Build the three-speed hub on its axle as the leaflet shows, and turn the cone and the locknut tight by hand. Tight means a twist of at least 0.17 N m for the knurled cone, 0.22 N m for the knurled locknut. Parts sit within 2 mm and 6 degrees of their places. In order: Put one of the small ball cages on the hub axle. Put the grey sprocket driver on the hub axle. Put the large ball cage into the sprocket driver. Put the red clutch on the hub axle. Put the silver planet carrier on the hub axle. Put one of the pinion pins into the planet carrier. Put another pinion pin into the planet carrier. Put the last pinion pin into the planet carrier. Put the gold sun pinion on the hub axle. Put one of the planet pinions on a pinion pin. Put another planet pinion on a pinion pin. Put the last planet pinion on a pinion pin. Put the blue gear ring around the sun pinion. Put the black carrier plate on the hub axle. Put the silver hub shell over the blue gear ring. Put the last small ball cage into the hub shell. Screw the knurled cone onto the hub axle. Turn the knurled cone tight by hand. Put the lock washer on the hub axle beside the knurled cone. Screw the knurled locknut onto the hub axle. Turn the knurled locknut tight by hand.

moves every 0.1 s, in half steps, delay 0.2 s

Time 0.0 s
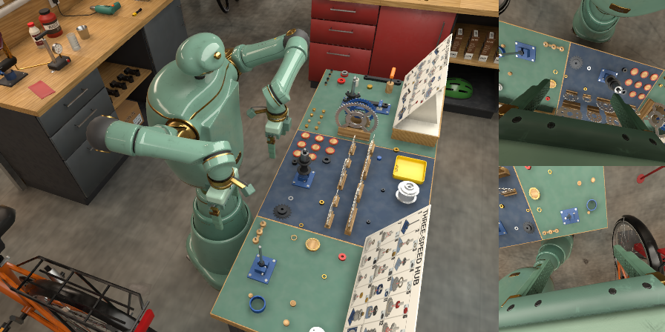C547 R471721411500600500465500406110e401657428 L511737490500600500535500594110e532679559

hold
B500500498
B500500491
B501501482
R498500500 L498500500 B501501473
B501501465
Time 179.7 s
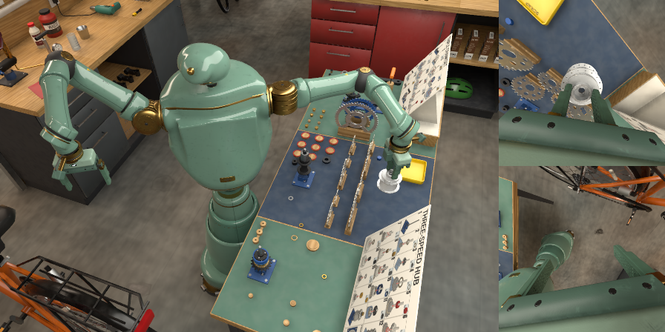C547 R362722442500600500401500487110e344657512 L607765476501600500513500401035e593715548

L410466454
L404480452
L402490449
L402498449
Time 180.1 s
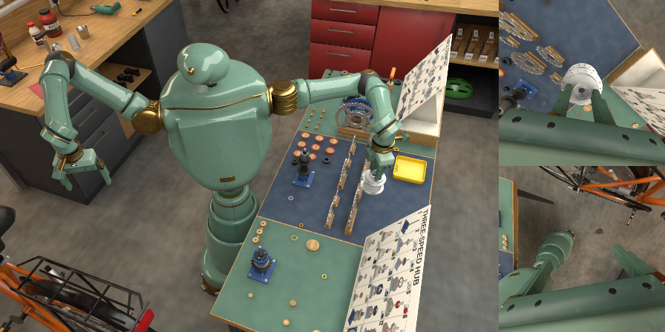C547 R362722442500600500401500487110e344657512 L588757467501600500513500401035e595713538

L402500451
L402500453e499494420
L402502453e493490415
L402504451e486488408
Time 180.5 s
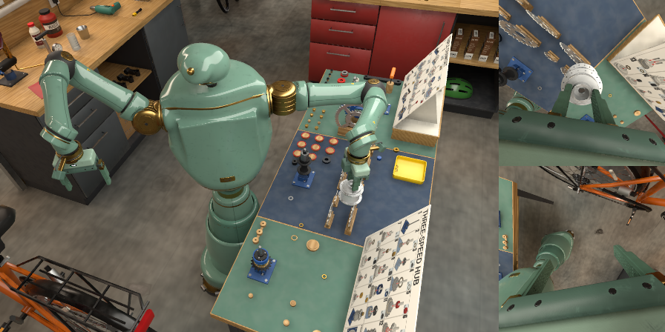C547 R362722442500600500401500487110e344657512 L566757456500600500513500401035e595713521

L402506449e480492408
L404506450
L404508452
L404508454
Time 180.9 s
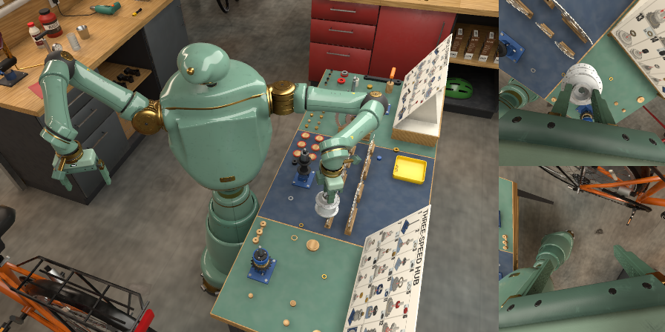C547 R362722442500600500401500487110e344657512 L544759445500600501513501401035e590711500

L404504454
L404502452
L404504452
L406506452
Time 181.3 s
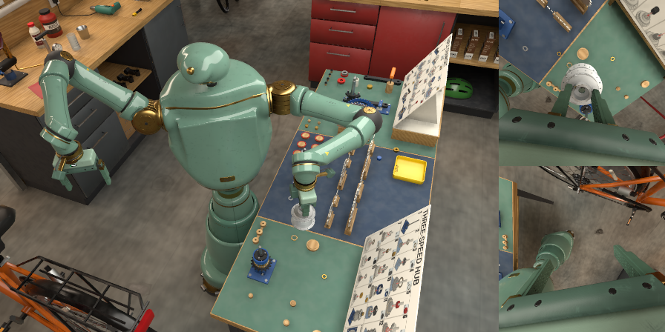C547 R362722442500600500401500487110e344657512 L523761434500600501513501401035e579710480

L406506454
L406506454
L417506459
L433504466
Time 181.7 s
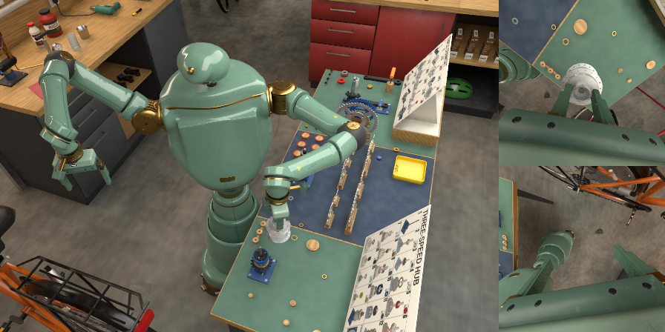C547 R362722442500600500401500487110e344657512 L502762424500600501513501401035e562709464

L454508476
L475510488
L490506495
hold
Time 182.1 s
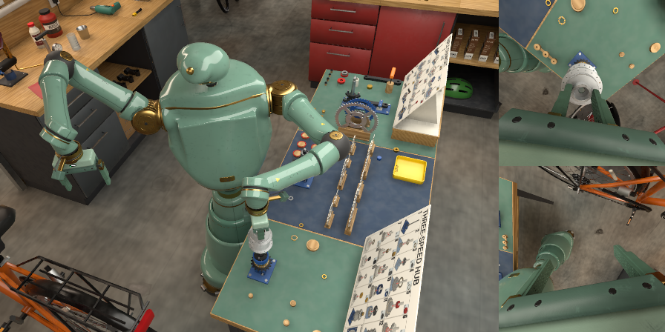C547 R362722442500600500401500487110e344657512 L491764419500600501513501401035e552710458

hold
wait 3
L502498502
hold
hold
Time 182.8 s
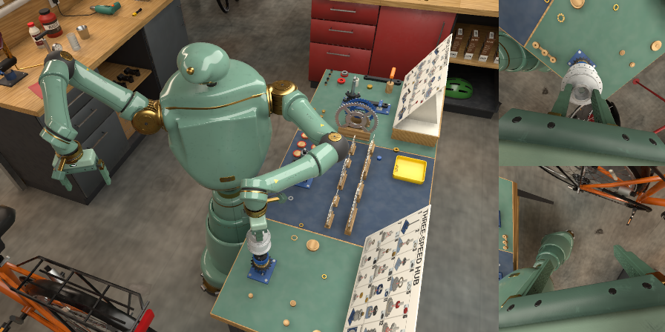C547 R362722442500600500401500487110e344657512 L491765418500600500513500401035e552710457

hold
L500522500
L502546500
L502556500
L502554500
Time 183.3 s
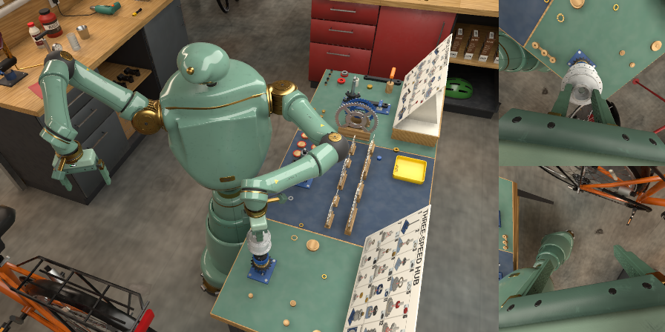C547 R362722442500600500401500487110e344657512 L491768418500600500513500401035e552714457

L500544502
L498530502
L500520502
L500514502
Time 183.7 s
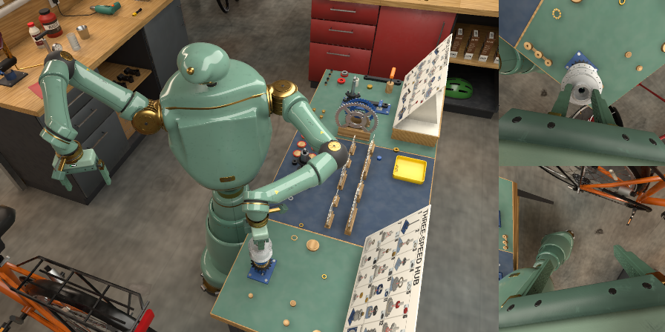C547 R362722442500600500401500487110e344657512 L491779418500600500513500401035e551721458

L500514500
L500512500
L500506502
hold
